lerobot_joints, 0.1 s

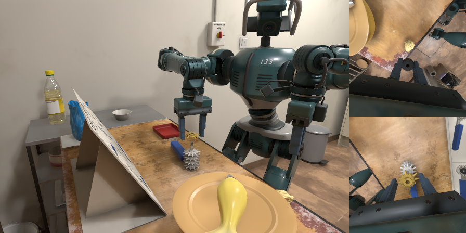R joints 100 7 -95 75 -80 88 0, 491 20 127, 0 0 -100, 92 -39 0, 57. L joints 115 63 -105 106 103 -94 141, 430 313 167, 0 0 -100, -99 -17 0, 28. Torso joints 354. Base. Camera 985 484 414, -64 -70 -32, -74 67 0
{"right_j1.pos": 99.7, "right_j2.pos": 7.4, "right_j3.pos": -95.4, "right_j4.pos": 75.2, "right_j5.pos": -79.6, "right_j6.pos": 88.3, "right_j7.pos": 0.4, "right_grip.pos": 52, "left_j1.pos": 114.7, "left_j2.pos": 63.5, "left_j3.pos": -104.9, "left_j4.pos": 106.1, "left_j5.pos": 102.7, "left_j6.pos": -94.1, "left_j7.pos": 141.3, "left_grip.pos": 25, "t1.pos": 354.2, "forward.pos": 0.0, "left.pos": 0.0, "turn_left.pos": 0.0}

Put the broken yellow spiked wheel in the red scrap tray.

{"right_j1.pos": 99.7, "right_j2.pos": 7.7, "right_j3.pos": -95.4, "right_j4.pos": 75.6, "right_j5.pos": -79.6, "right_j6.pos": 88.3, "right_j7.pos": 0.5, "right_grip.pos": 48, "left_j1.pos": 114.7, "left_j2.pos": 63.5, "left_j3.pos": -104.9, "left_j4.pos": 106.1, "left_j5.pos": 102.7, "left_j6.pos": -94.1, "left_j7.pos": 141.3, "left_grip.pos": 0, "t1.pos": 354.2, "forward.pos": 0.0, "left.pos": 0.0, "turn_left.pos": 0.0}
